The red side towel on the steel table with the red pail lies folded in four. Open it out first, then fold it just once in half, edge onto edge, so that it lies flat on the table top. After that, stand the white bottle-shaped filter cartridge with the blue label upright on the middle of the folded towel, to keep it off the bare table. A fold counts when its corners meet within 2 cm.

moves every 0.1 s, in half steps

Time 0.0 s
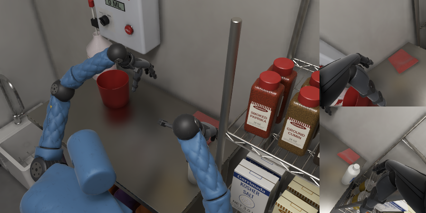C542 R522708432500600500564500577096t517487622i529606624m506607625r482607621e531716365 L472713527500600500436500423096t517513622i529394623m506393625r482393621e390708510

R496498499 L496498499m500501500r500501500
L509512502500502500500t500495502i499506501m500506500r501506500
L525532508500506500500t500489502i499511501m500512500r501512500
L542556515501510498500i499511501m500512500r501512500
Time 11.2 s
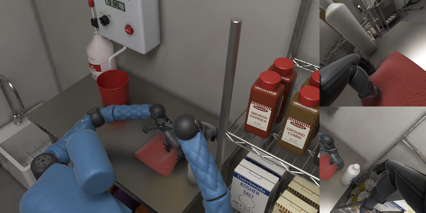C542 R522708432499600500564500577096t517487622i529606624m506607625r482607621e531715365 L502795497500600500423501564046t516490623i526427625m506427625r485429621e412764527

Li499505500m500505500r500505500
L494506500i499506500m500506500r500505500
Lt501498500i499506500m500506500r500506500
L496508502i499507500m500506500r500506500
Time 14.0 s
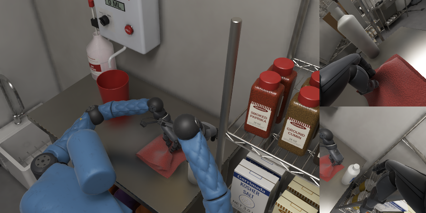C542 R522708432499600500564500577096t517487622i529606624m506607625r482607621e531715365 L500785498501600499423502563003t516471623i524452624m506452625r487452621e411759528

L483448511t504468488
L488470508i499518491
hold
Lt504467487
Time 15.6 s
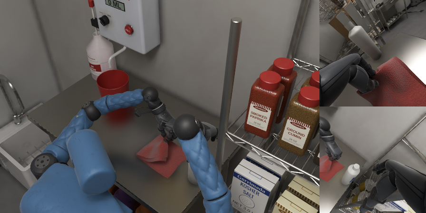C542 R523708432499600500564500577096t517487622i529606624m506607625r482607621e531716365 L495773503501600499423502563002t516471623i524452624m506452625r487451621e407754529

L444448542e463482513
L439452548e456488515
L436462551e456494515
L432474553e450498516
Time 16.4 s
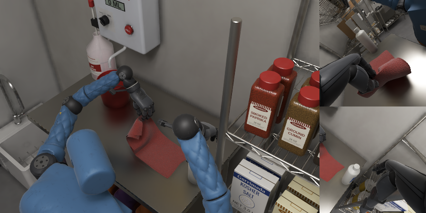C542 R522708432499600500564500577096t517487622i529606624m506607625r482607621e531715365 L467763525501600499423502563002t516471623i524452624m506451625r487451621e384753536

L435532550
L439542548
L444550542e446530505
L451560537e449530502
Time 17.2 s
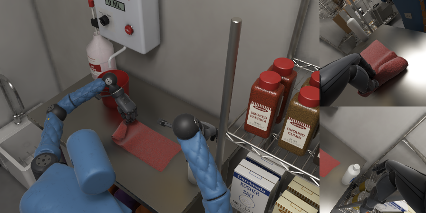C542 R522708433499600500564500577096t517487622i529606624m506607625r482607621e531715365 L446786542501600499423502563002t516471623i524452624m506451625r487451621e363766537

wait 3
L498498499
hold
hold
L480496512498514499500
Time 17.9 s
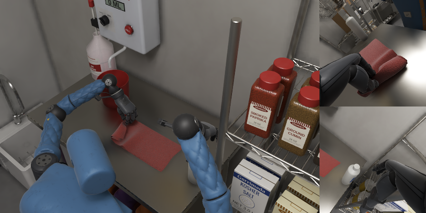C542 R522708433499600500564500577096t517487622i529606624m506607625r482607621e531715365 L446787542501600499423502563002t516471623i524452624m506451625r487451621e362767537

L463496526498528499500
L457496529500532500500
L463498526502530501500
L477496515500518500500
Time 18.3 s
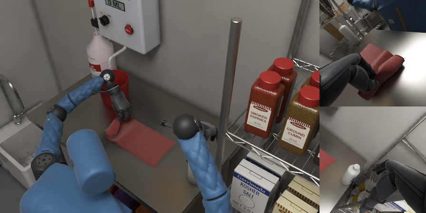C542 R522708433499600500564500577096t517487622i529606624m506607625r482607621e531715365 L439787548501600498436502577002t517471623i524452624m506452625r487451621e364767537

hold
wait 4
L500498497
hold
hold
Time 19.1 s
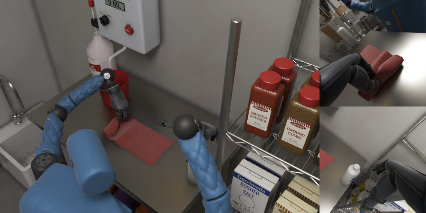C542 R522708433499600500564500577096t517487622i529606624m506607625r482607621e531715365 L437787549501600498440502580002t517471623i524452624m506452625r487452621e364767537

hold
Lt503469488i499516492m500509495r500499500
Lt502481494i500504498m500499498r499493501
Lt500497499i501487501m500486501r499487501
Lt500506500i502481501m500482500r499484500
Lt500509501i502481500m500486499
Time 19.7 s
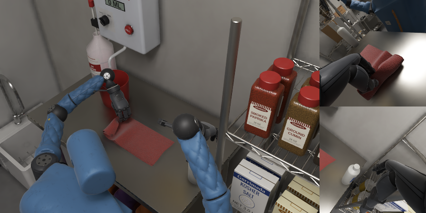C542 R522708433499600500564500577096t517487622i529606624m506607625r482607621e531715365 L437787549501600498440503580007t517468623i524445625m506444625r487443622e364767537

Lt500509501i501486499m500489499r499492499
Lt500504500i501494499r499494500
Li500499500m500497500
Lr500497500
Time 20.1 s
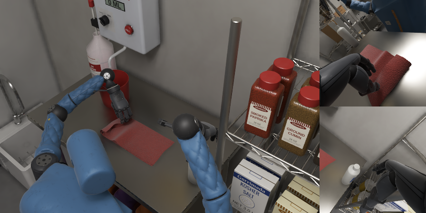C542 R522708433499600500564500577096t517487622i529606624m506607625r482607621e531715365 L437787549501600498440503580031t517477623i526429624m506430624r485431621e364767537

hold
L500486497
L495462493
L496446486503496500500e503472500
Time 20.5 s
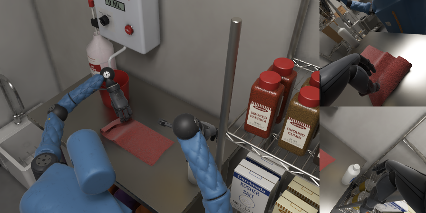C542 R522708433499600500564500577096t517487622i529606624m506607625r482607621e531715365 L437785549501600498440503580031t517477623i526430625m506430624r485430621e364765537

L498452477503484503500
L500464472505474504500
L502474470505468504500
L502482473505472504500
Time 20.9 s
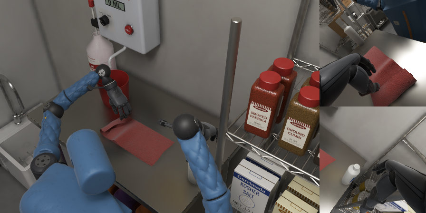C542 R522708433499600500564500577096t517487622i529606624m506607625r482607621e531715365 L437775543499600501427498569031t517477623i526430625m506430624r485430621e360761537

L500490484502486501500
L500494494500496500500
hold
hold
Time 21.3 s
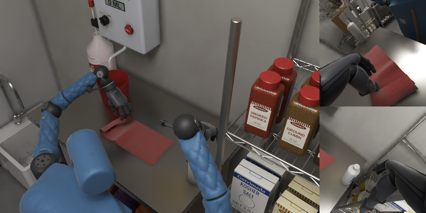C542 R522708433499600500564500577096t517487622i529606624m506607625r482607621e531715365 L437774542498600502423497563031t517477623i526430625m506430624r485430621e359760537

L503520484t500496500i500505500m500504500r500505500
L508542472502500501500t500491500m500505500
L507550470t500494500i499505500r500505500
L508550472502500501500i499505500m500505500r500505500
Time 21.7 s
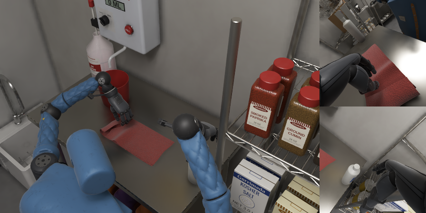C542 R522708433499600500564500577096t517487622i529606624m506607625r482607621e531715365 L439782537497600503423496563020t517471623i525435625m506434624r486434621e357764536

L504548480t500497500i500504500m500505500e493516499
L501544490r500503500e493514499
L500540497t500499500i500502500m500501500e496516499
L500534497t501493498i500506498m500502499e496514499
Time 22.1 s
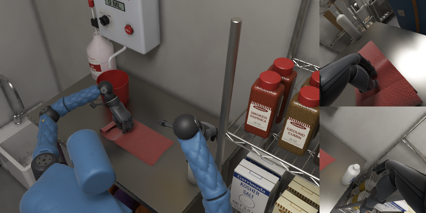C542 R522708433499600500564500577096t517487622i529606624m506607625r482607621e531716365 L440793535496600503423495563013t517468623i525438625m506439624r486438621e355768536

L498518499t500499500i500501500m500501500r500502500
Lt500495499i500503499m500502500r501506500
Lt500492498i500504499m500503499
Lt499502501i500497501m500499500r500498500
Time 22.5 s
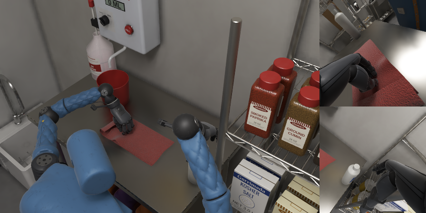C542 R522708432499600500564500577096t517487622i529606624m506607625r482607621e531716365 L440795535497600503423495563005t517463622i524443624m506440624r487443621e354768536

hold
L497500497
Lt500504501i501494501m500498501r500497500
L497502500t500504500i501492501m500497500r500497500
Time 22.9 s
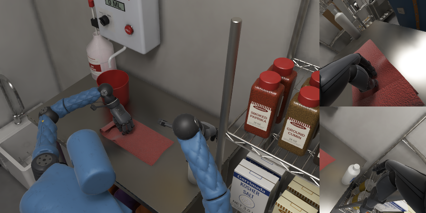C542 R522708433499600500564500577096t517487622i529606624m506607625r482607621e531716365 L439795535497600503423495563011t516467624i525441624m506439624r486438621e354768536

L496502502t500502500m500499500r500499500
L494502500t500505500i501489501m500494500r500496500
L493502502t500502500i501492501m500497500r500499500
L493502502t500506500i501487501m500492500r499494500
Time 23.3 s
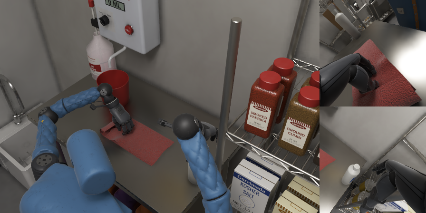C542 R522708433499600500564500577096t517487622i529606624m506607625r482607621e531716365 L439795536497600503423496563020t516471624i525435624m506434624r486435621e353768536

L493502502t500502500i501491501m500496501r500498500
L493502502t500507500i501486500m500493500r499493500
L494502500t500502500i501491500m500499500r500498500
L494502500t500507500i501487500m500494500r499493500
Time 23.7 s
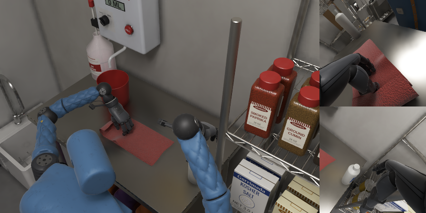C542 R522708433499600500564500577096t517487622i529606624m506607625r482607621e531716365 L438795536497600503423496563032t516476624i526427624m506428624r485430621e352768535

L493502502t500503500i501493500m500497500r500497500
L495502503t501508500i501489500m500492500r499493500
L495502503t500503500i501494500m500496500r500497500
L493502502t500507500i501490500m500491500r499493500
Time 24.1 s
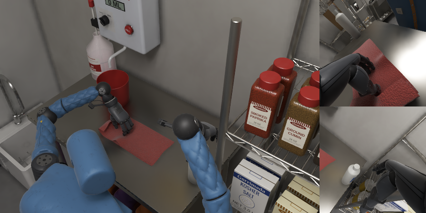C542 R522708432499600500564500577096t517487622i529606624m506607625r482607621e531716365 L437795537497600503423496563044t517481624i527418624m506422624r485424621e352768535

L493502502t500503500i500495500m500495500r500497500
L493500502t500507500i501492500m500491500r499493500
L494500500t500504500i500496500m500495500r500497500
L494502500t500507500i501493500m500491500r499493500
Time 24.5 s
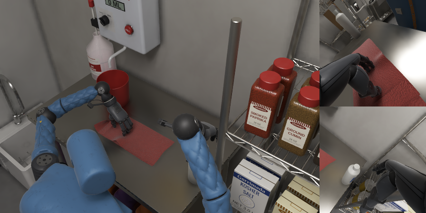C542 R522708433499600500564500577096t517487622i529606624m506607625r482607621e531716365 L435795538497600503423496563059t517488624i527411624m506414624r484418621e351768535

L493500502t500504500i500497500m500495500r500497500
L493500502t500507500i501494500m500491500r499494500
L496500502t500504500i500497500m500495501r500497500
L493500502t500506500i501494500m500492501r499494500
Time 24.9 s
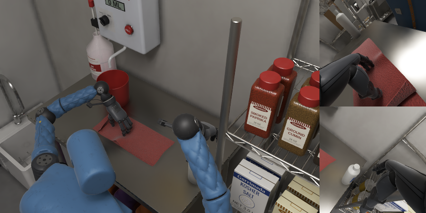C542 R522708433499600500564500577096t517487622i529606624m506607625r482607621e531716365 L434795539497600503423496563072t516494624i528406624m506407624r484412621e350769535

L493502502i500497500m500495501
L493502502t500506500i500498500m500492500r499494500
L493502502i500502500m500494500
L493500502t500506500i500500501m500492500r499494500
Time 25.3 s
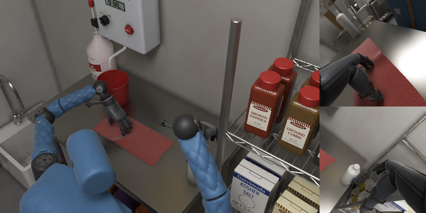C542 R522708433500600500564500577096t517487622i529606624m506607625r482607621e531716365 L433795540497600503423496563082t516500624i528403624m506401624r483406621e349769535

L494500500t500503500m500495500r500497500
L496500502t501506500i500496500m500493500r499494500
L495502503t501503500r500497500
L493500502t501506499i500496500m500493500r499494500
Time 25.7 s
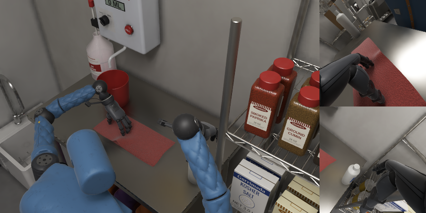C542 R522708433499600500564500577096t517487622i529606624m506607625r482607621e531716365 L432795541497600503423496563091t517506624i528401625m506395624r483401622e349769534

L493500502t500502500i500497500m500496501r500497499
L496500502t500505498i500495499m500494500r499494499
L496502502t500504499m500497500
L496502502r500497500
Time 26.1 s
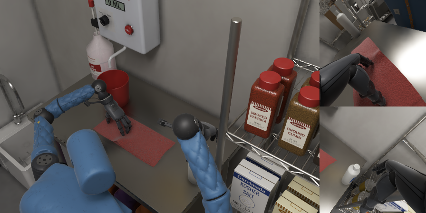C542 R522708433499600500564500577096t517487622i529606624m506607625r482607621e531716365 L431795542497600503423496563096t517511622i529395624m506388624r482394621e348769534

Lm500501501
Lm500503501
Lm500504501
L500498497t500499501i500501501m500506501r500502500
L497476497t500494502i499507501m500512501r501508500
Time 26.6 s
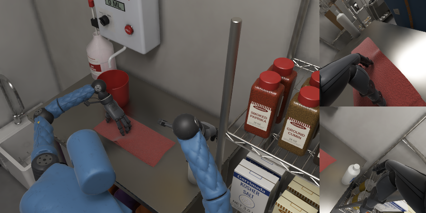C542 R522708433499600500564500577096t517487622i529606624m506607625r482607621e531716365 L431794542497600503423496563096t517512622i529395624m506391624r482395621e348769534

L494448498t500488502i499511501m500516501r501512500
L494450498500488500500t500486502i499514501r501512500
L494472498500474500500t500490500i499512500m500511500r501512500
L493488499500466500500t500491499i499510500m500511500r500505500
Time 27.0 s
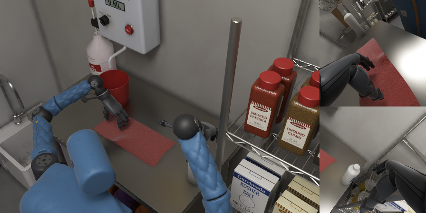C542 R522708433499600500564500577096t517487622i529606624m506607625r482607621e531716365 L430786542496600503415495553072t517498624i527411625m506407625r484410621e347766534

L493492499501462498500t500493500i500504500m500510500r500505500
L494494498501462498500t500496500i500503500m500505500r500504500
L494494498501464498500t500498500m500500499
L494492498501464498500t500494500i500505500m500500499
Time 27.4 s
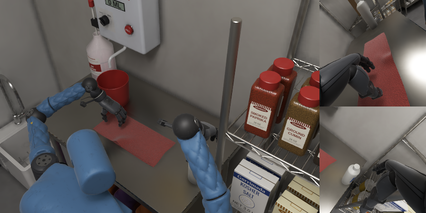C542 R522708433499600500564500577096t517487622i529606624m506607625r482607621e531716365 L428785542496600502404496526061t517492624i527415625m506414625r484414621e341765532

L494492498500464497500t500499500i500501500m500501500
L493494499500464497500t500496500i500503500m500503500e478490489
L491494498501462498500t500502500i500498500m500501501
L491492498501462498500
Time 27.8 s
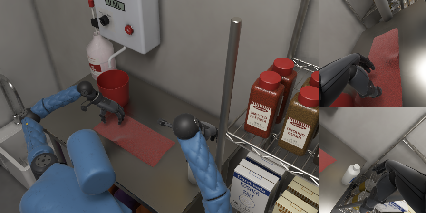C542 R522708433499600500564500577096t517487622i529606624m506607625r482607621e531716365 L427785542497600502400497501056t517489624i527417625m506416625r484415621e335764529

L491494498501464498500m500499500
L494494498500464497500
L494494498500464497500
L491494498501464498500
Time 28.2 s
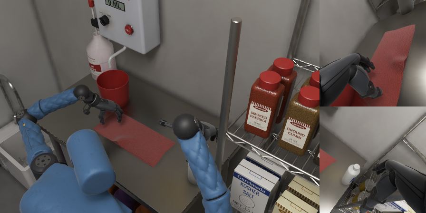C542 R522708433499600500564500577096t517487622i529606624m506607625r482607621e531716365 L426784542498600501405499470059t517491624i527416625m506415625r484415621e332763527

L491494498500464500500
L491492498500464500500
L493494499501462498500
L493494499501462498500
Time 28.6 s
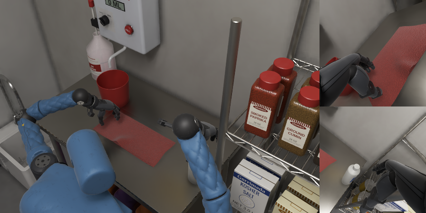C542 R522708433499600500564500577096t517487622i529606624m506607625r482607621e531716365 L424783542499600501417500444060t517491624i527416625m506415625r484415621e331762527

L493494496501464498500
L493494496501464498500
L491494498500464500500
L494494498500476500500
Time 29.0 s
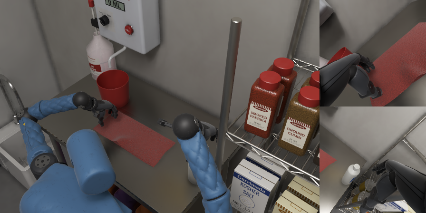C542 R522708433499600500564500577096t517487622i529606624m506607625r482607621e531716365 L423782542499600501435501424060t517491624i527416625m506415625r484415621e333762528

hold
hold
hold
L498500499
Le497490497
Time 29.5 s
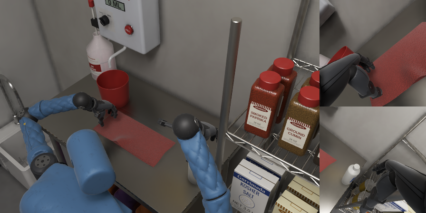C542 R522708433499600500564500577096t517487622i529606624m506607625r482607621e531716365 L422782542499600501436501423060t517491624i527416625m506415625r484415621e333761528

hold
R500500497e504496495 L500496497e500492497
Re504494493 Le500492497
Re504492493 Le498486496
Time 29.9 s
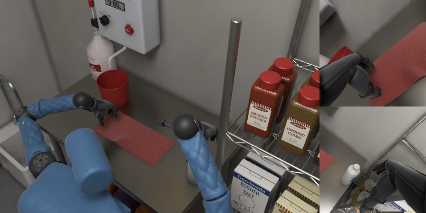C542 R522708432500600500564500577096t517487622i529606624m506607625r482607621e531714364 L423782542499600501436501423060t517491624i527416625m506415625r484415621e332759527

R498500499e504492493 L498500499e497486495
Re503488490 Le497484495
Re505488488 Le495480493
Re505486488 Le495478493
